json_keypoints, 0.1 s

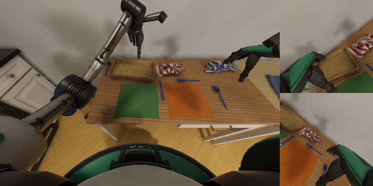R 423 -421 1095, 0 -1 -100, 100 0 0, 96, tips 15 -12 123, 21 106 124, 4 106 125, -13 107 122, -28 104 102. L 592 5 1093, 0 0 -100, -100 0 0, 96, tips 15 12 123, 21 -106 124, 4 -106 125, -13 -107 122, -28 -104 102. Base. Head 0 52. Camera 96 0 1376, 58 0 -82, 0 -100 0
{"right": {"points": [423.1, -420.2, 1215.1, 365.0, -420.9, 1095.1, 481.0, -420.7, 1095.0], "thumb": [14.9, -12.0, 123.1], "index": [21.1, 105.6, 124.2], "middle": [3.9, 106.2, 125.3], "ring": [-12.6, 106.7, 121.6], "little": [-28.2, 104.4, 102.2]}, "left": {"points": [592.7, 5.1, 1213.5, 534.4, 5.1, 1093.6, 650.4, 5.2, 1093.3], "thumb": [15.1, 12.0, 123.1], "index": [21.1, -105.7, 124.2], "middle": [4.0, -106.2, 125.3], "ring": [-12.5, -106.9, 121.5], "little": [-28.1, -104.4, 102.2]}, "base": [0.0, 0.0, 0.000], "head": [-0.001, 0.906]}

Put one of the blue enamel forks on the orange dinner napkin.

{"right": {"points": [422.5, -420.5, 1215.3, 364.4, -421.2, 1095.3, 480.4, -420.9, 1095.2], "index": [19.1, 105.6, 124.2], "middle": [3.9, 94.2, 126.3], "ring": [-12.6, 100.7, 122.6], "little": [-28.2, 103.3, 102.2]}, "left": {"points": [592.2, 4.9, 1213.9, 533.9, 4.9, 1094.0, 649.9, 5.0, 1093.7]}, "base": [0.1, 0.0, 0.000], "head": [0.000, 0.905]}
